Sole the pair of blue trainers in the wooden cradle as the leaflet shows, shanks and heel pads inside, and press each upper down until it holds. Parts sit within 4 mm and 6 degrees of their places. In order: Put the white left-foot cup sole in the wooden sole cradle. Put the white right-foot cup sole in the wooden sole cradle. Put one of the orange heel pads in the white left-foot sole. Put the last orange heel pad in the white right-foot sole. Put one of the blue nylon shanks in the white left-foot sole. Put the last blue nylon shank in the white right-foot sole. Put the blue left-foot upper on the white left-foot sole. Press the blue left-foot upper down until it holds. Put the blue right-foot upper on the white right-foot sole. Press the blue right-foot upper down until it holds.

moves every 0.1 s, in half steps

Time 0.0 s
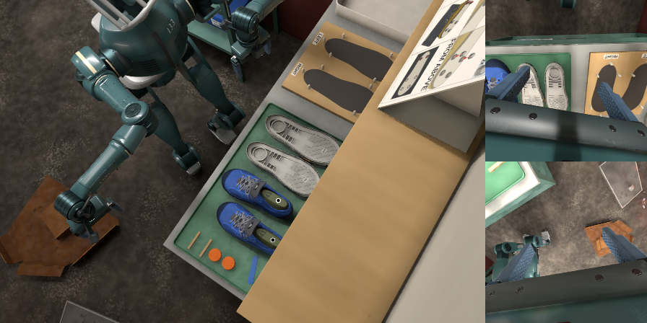C569 R353822322501600500425501434110e392776385 L470807444500600501574499567110e500783505

hold
B501499500
B504495499
B509489497
B514483495
B519478494
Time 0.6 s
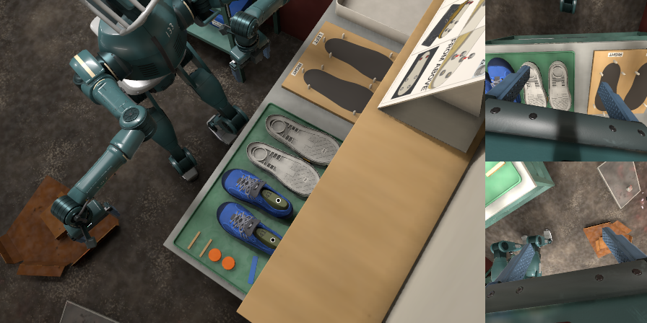C569 R351822317501600500425501434110e391776380 L469807438500600501575500566110e500783499

B522474493
B525471492
B527467491
B529465491
B530463491
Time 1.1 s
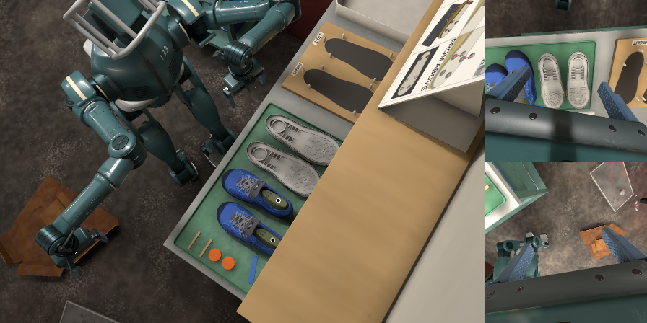C569 R343822297501600500423501437110e384776358 L464807414500600501577499564110e497783474

B531463490
B531463490
B531464490
B529465491
B526468491
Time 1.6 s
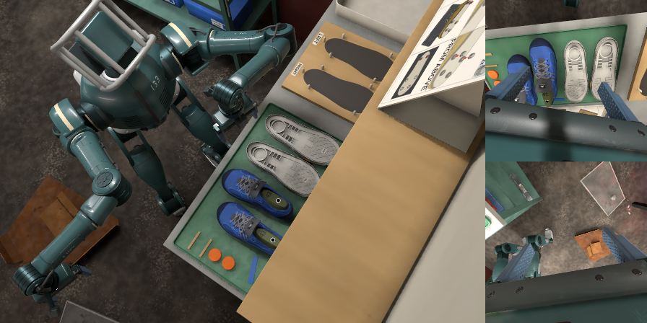C569 R333822273501600500420501439110e376776333 L458807386500600501579499561110e493783445

B523472492
B521476494
B517480495
B513485496
B508491497
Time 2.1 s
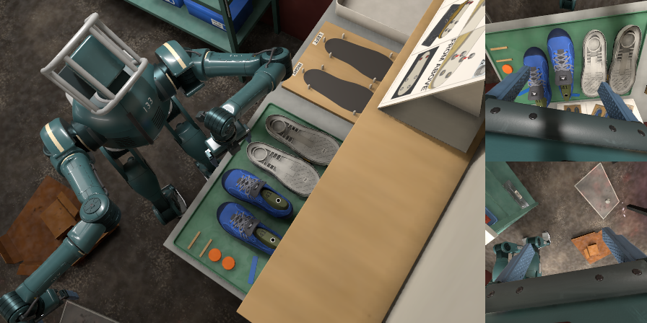C569 R326822259501600501419501441110e370776317 L454807369500600501580499559110e489783426

B503496499
hold
hold
hold
hold
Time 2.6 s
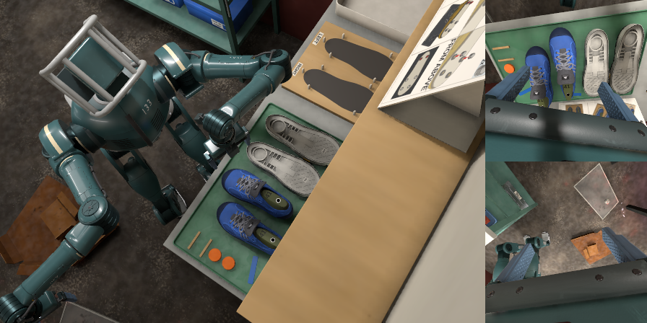C569 R325822257501600500419501441110e370776316 L453807367500600501581499559110e489783425

hold
hold
L504506502501486502500e500492512
L509514506502468503500e501486523
L514524507502450503500e501478538
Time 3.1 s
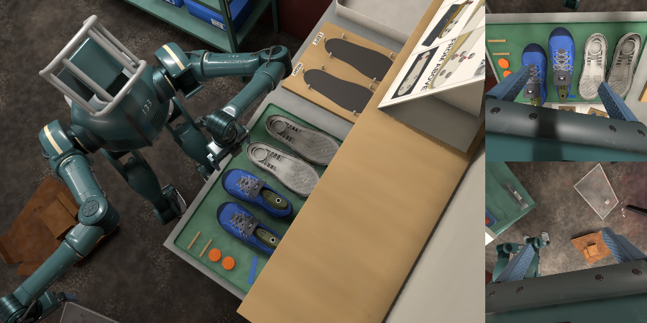C569 R325822257501600500419501441110e370776316 L454809368499600502570500571110e489782427

L518532510503436505500e498472544
L521534510504428507500e500486540
L522532512503426508500e505508537
L521534510501428509500e507516536
L521534510500428507500e505516537
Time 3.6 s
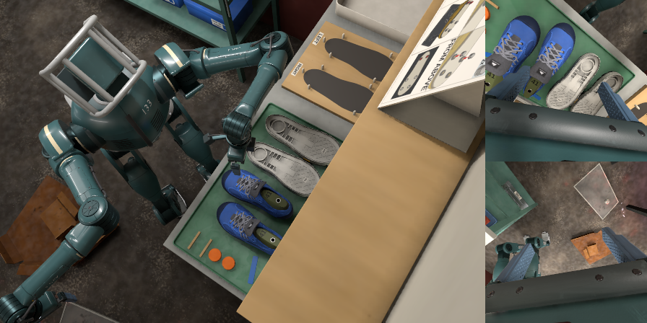C569 R325822257501600500419501441110e370776316 L460818370491600501512500599110e490780438

L521534510500426507500e505518540
L520534509500426507500e503520538
L522534507498428508500e502518539
L522534507497428507500e503526541
L524534508495426508500
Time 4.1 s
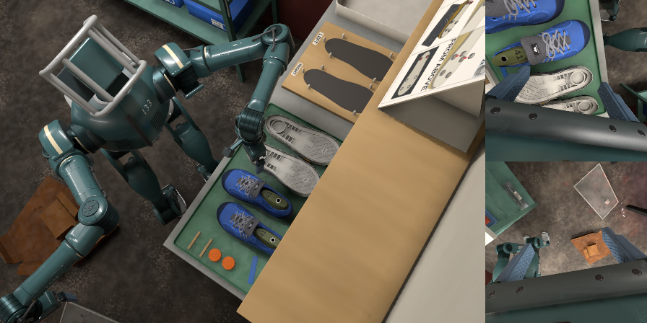C569 R325822257501600500419501441110e370776316 L465828373487599492447500585110e491786448

L524534508494426506500
L524534508494426506500
L524534508495428503500
L526534507495428503500
L526534507493426504500
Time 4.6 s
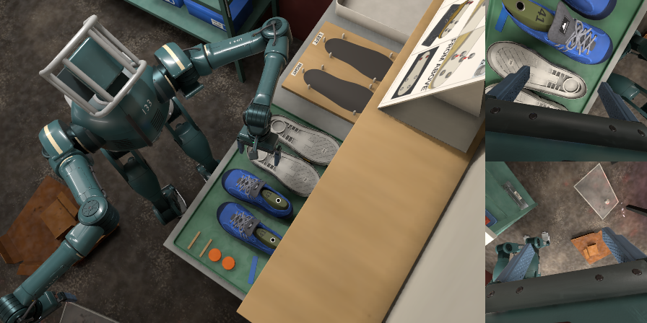C569 R325822257501600500419501441110e370776316 L472837375493598480405500533110e490792459

L527534509492426503500
L527534509493426500500
L527532509493426500500
L528534510493426500500e494506520
L529534512492426498500e495504515
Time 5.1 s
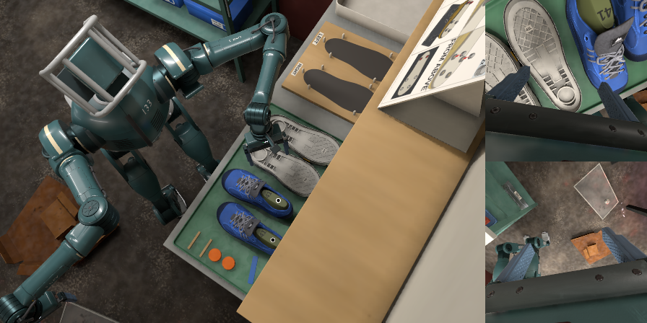C569 R325822257501600500419501441110e370776316 L479846377510596474406500465110e488795465

L529532512493428497500e499506506
L528532513495430496500e502508496
L525532512495434496500e503506491
L518524510495446496500e504504488
L514516507498462497500e505502492
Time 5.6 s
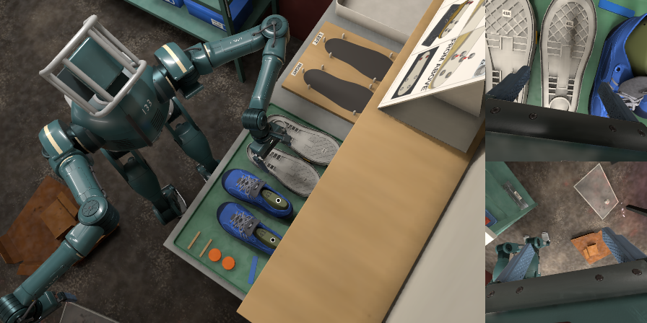C569 R325822257501600500419501441110e370776316 L486853380527594480440500420110e489797465

L508508505499480498500e502500492
Le499496496
L500500500
hold
L500504500
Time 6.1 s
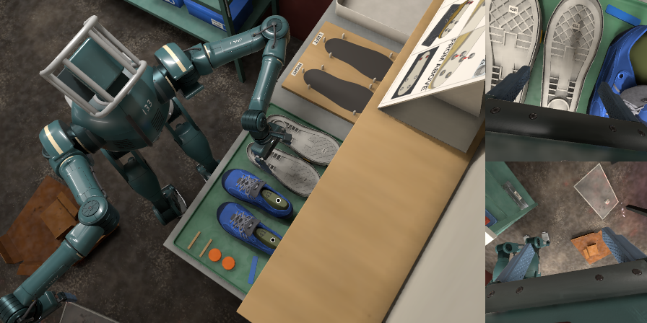C569 R325822257501600500419501441110e370776316 L486854380529594481444500417110e489796464

L497522499501500502500
L497544499
L499562498
L499570498
L497562499
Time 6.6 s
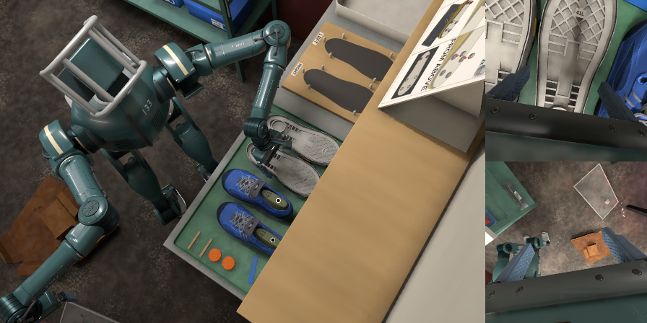C569 R325822257501600500419501441110e370776316 L486868380528594481444500417110e490799462

L497548499
L500532500
L500524500
L500512500
L500504500
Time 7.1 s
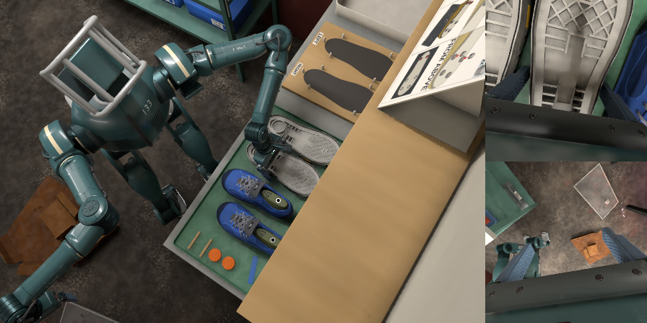C569 R325822257501600500419501441110e370776316 L486875380528594481444500417110e490802460

hold
hold
L500500500500500500460
L500500500500500500460
L500500500500500500460
L500500500500500500460
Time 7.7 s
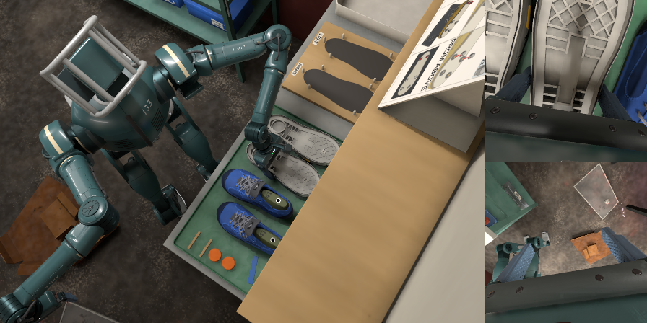C569 R325822257501600500419501441110e370776316 L486875380528594481444500417097e490802460

L500500500500500500490
L500500500500500500490
L500500500500500500490
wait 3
L500484500
L500458500
L503430501
L505414508
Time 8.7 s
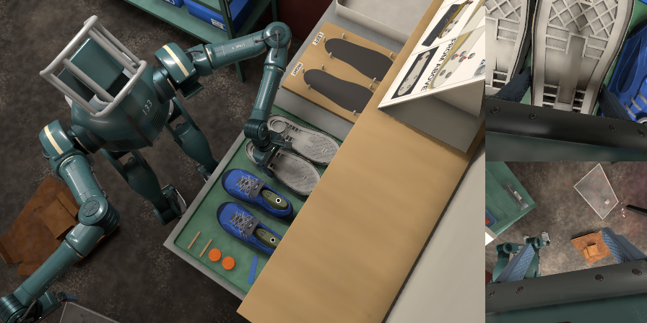C569 R325822257501600500419501441110e370776316 L486867380528594481444500417097e489800462

L518422524
L537446545
L559470569
L577484588
L584492600
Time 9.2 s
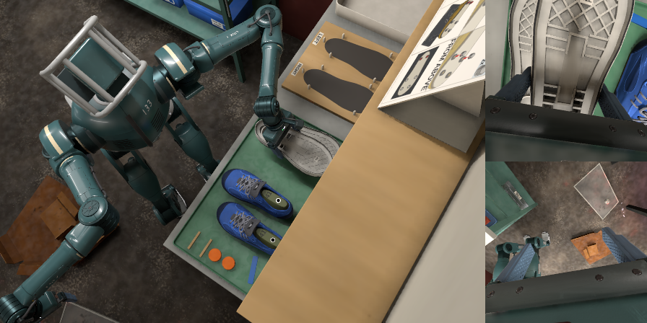C569 R325822257501600500419501441110e370776316 L498854394528594481444500417097e482800480

L587496604
L588496605e441520567
L589496607e448520555
L589494607e457520540
L589494607
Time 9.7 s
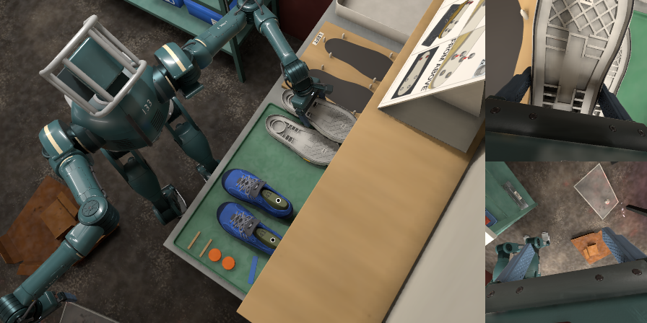C569 R325822257501600500419501441110e370776316 L521853422527594481444499417097e467805497

L588494605
L589494607
L589494607e498504501
L588494605e507506493
L587496604e519496485
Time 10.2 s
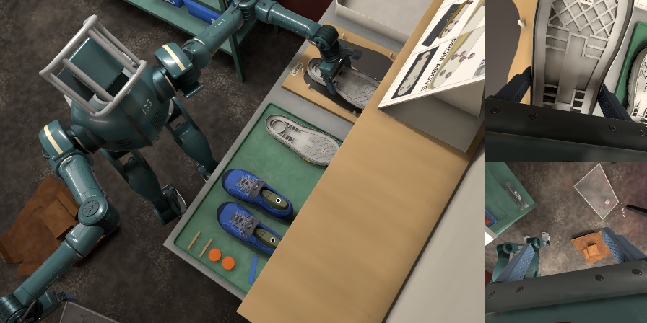C569 R325822257501600500419501441110e370776316 L543852448527594481444499417097e465807499

L586494599e527490475
L573496586e535492470
L556494564
L535496539
L516496513
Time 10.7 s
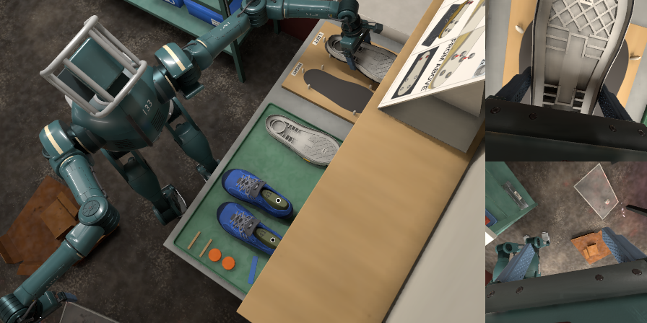C569 R325822257501600500419501441110e370776316 L561851470527594481444499417097e472804492

hold
hold
hold
L498502523
L496506545499502498500
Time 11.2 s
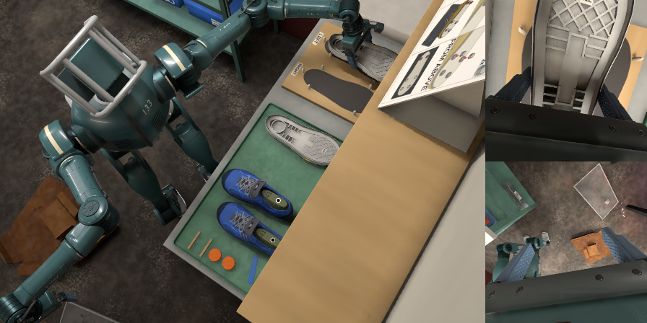C569 R325822257501600500419501441110e370776316 L562852472528594481444500417097e472804492

L495508565
L496512567
L495526551
L496540531
L500544514
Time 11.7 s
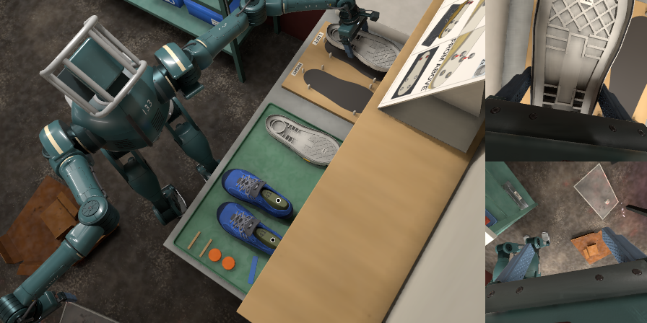C569 R325822257501600500419501441110e370776316 L561858486528594480443499418097e471805494

L501544504
L500538500
L500530500
L500524500
L500524500
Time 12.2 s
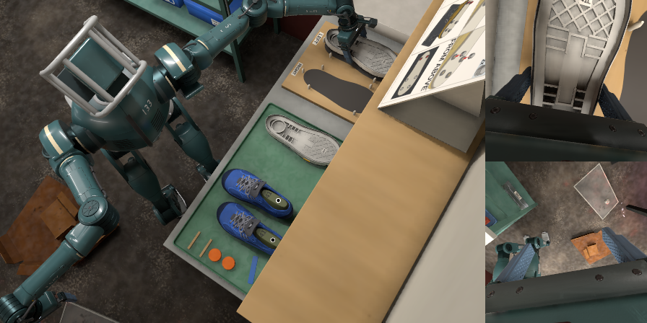C569 R325822257501600500419501441110e370776316 L561867487528594481444500417097e471805493

L500524500
L500520500
hold
L501506502
hold
hold
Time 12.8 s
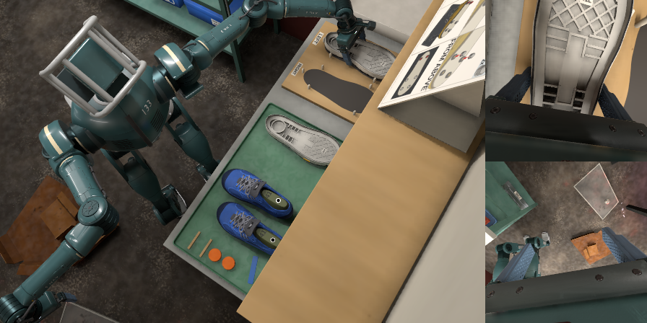C569 R325822257501600500419501441110e370776316 L561871487529594480444499417097e472805493

L500500500500500500500
hold
hold
hold
L500498500500500500500
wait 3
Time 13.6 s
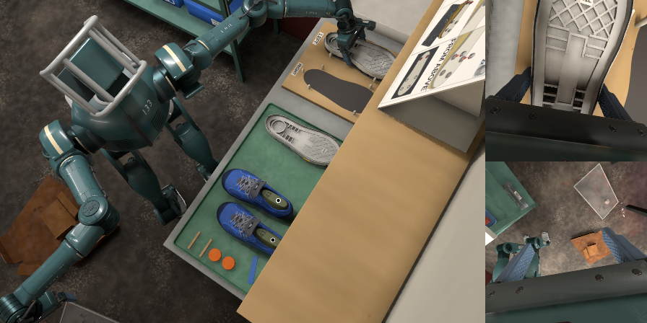C569 R325822257501600500419501441110e370776316 L561871487529594480444499417097e471805493

L500500500500500500514
L500500500500500500512
hold
hold
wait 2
L500494500
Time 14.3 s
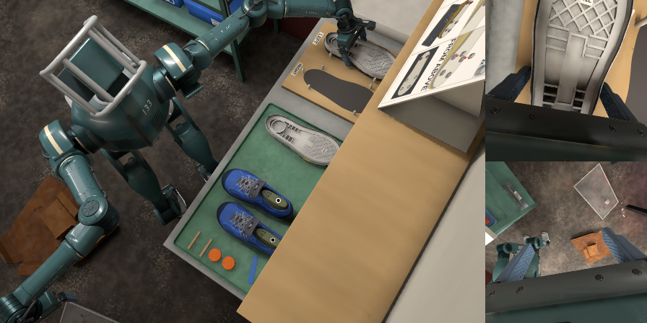C569 R325822257501600500419501441110e370776316 L561871487529594480444499417109e471805493

L500474500501502502500
L499452498
L496432493
L488426482
L472444461
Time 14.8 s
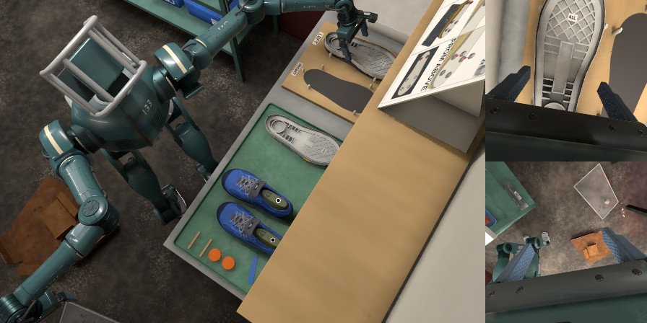C569 R325822257501600500419501441110e370776316 L559856484528594480443499418109e469804496

L456470440e460510533
L441488417e460512533
L431498402500500500500e462506530
L425502392e469502522
L422504391e475504516
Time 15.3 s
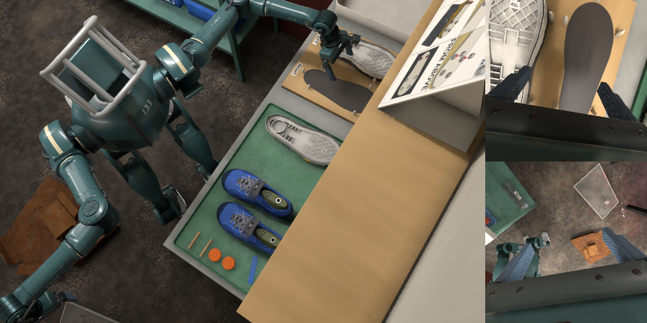C569 R325822257501600500419501441110e370776316 L542854460529594481444501417109e459806504

L422504388
L422504388
L421506389e512498492
L421504389e520500487
L422504388e534494475
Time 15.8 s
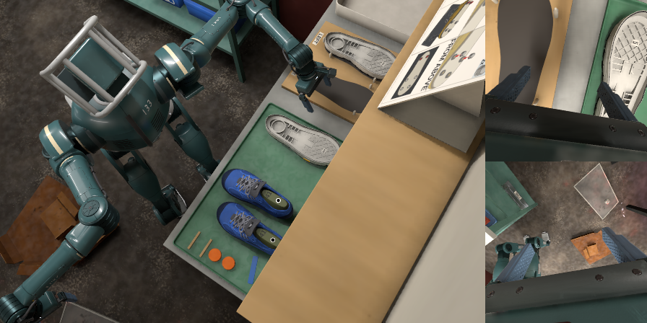C569 R325822257501600500419501441110e370776316 L521855431529594481444501417109e460805503

L424502390e543488467
L426502393e549492458
L432502403
L446502425
L462502449
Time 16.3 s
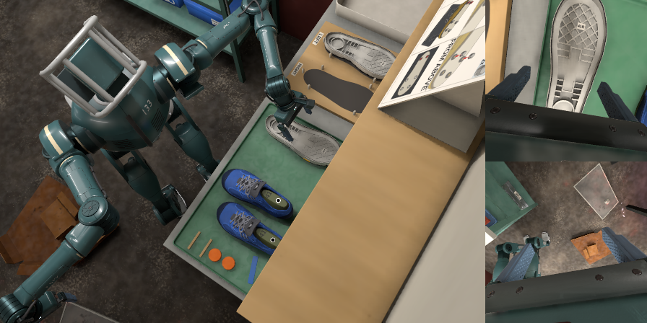C569 R325822257501600500419501441110e370776316 L504855407529594481444500417109e472802493

L481500474
hold
hold
L500522500
L501544497500498500500
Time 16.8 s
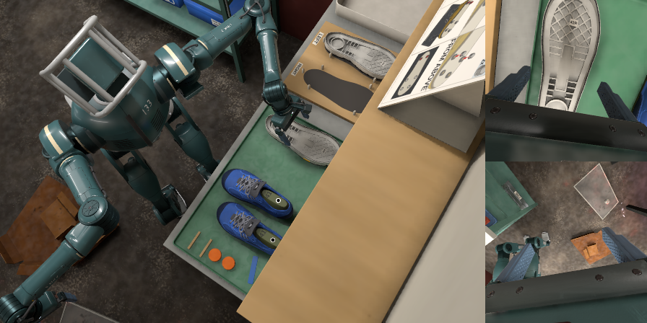C569 R325822257501600500419501441110e370776316 L502858405528594481444500417109e474802490

L501562497
L500566500
L498558501
L500544500
L500532500
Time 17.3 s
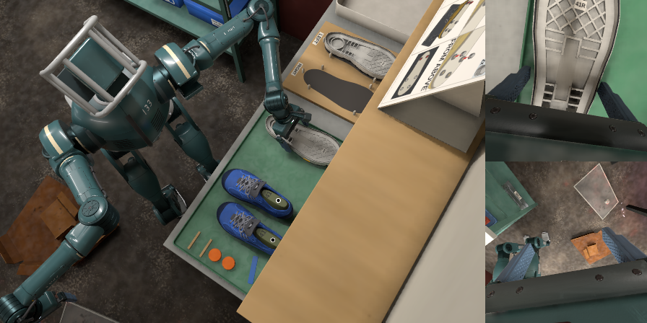C569 R325822257501600500419501441110e370776316 L502873405529594481444500417109e476802488

L500522500
L500512500
hold
hold
hold
L500498500500500500460
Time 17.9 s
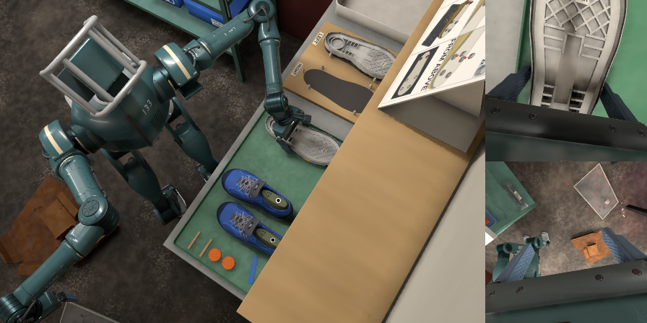C569 R325822257501600500419501441110e370776316 L502875405529594481444500417109e477802487

L500498500500500500460
L500500500500500500460
L500500500500500500460
L500500500500500500490
L500500500500500500490
L500500500500500500490
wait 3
L501488502
L502466503
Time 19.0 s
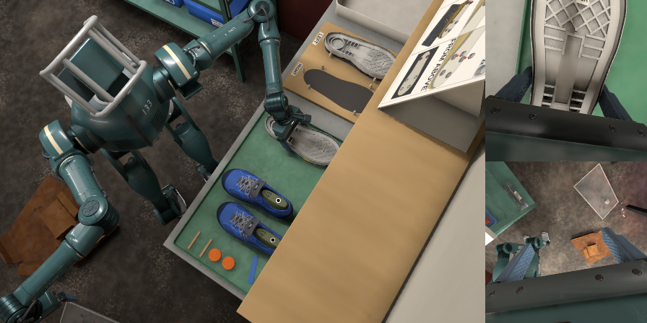C569 R325822257501600500419501441110e370776316 L502874405528594481444500417097e476802488

L510444512
L523436528
L539444549e461508540
L555462567
L567474581
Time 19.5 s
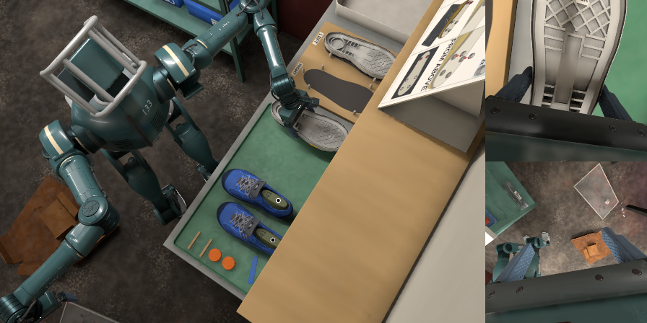C569 R325822257501600500419501441110e370776316 L510861415528594481444500417097e469803496

L573478591
L577476596e465508527
L581476598e474512519
L578476595
L573478591
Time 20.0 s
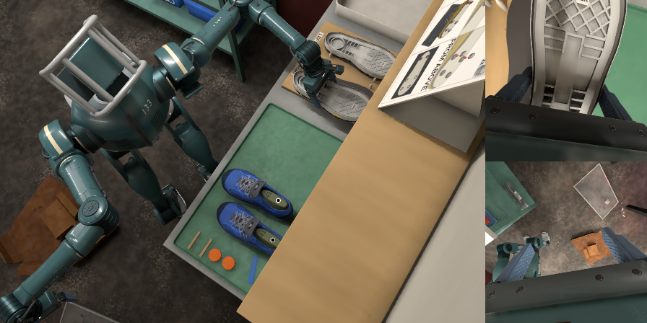C569 R325822257501600500419501441110e370776316 L531855439528594480444499417097e461804502

L561480579
L545484559
L529490534
L513494513
hold
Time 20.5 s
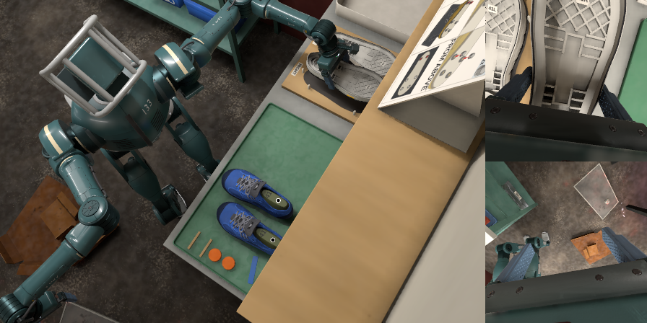C569 R325822257501600500419501441110e370776316 L542852453528594481444500417097e462804502

hold
L491520501499502498500e488512508
L483540504498502497500
L483552504
L488552503
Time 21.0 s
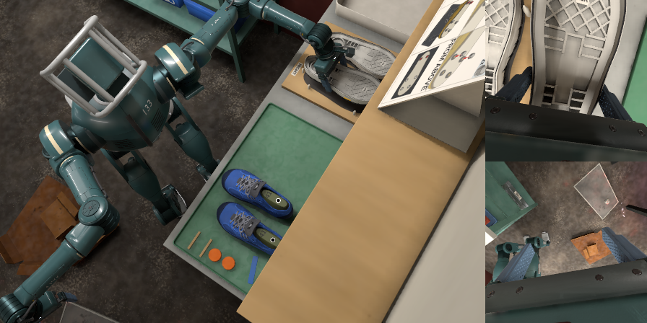C569 R325822257501600500419501441110e370776316 L539859453529593480444500417097e459805504

L494546502
L497536499
L499528498
L500524500
L500522500
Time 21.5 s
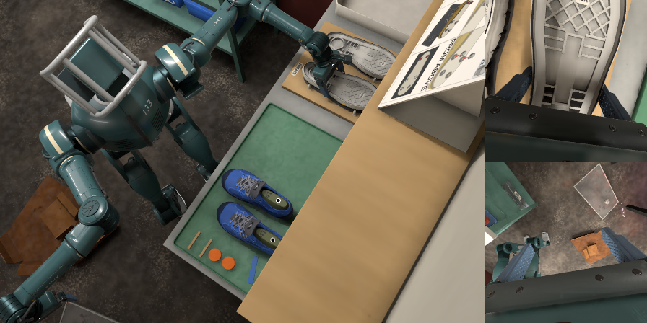C569 R325822257501600500419501441110e370776316 L538868454529594480443500418097e459805504

L500518500
L500510500
hold
hold
L500504500500500500514
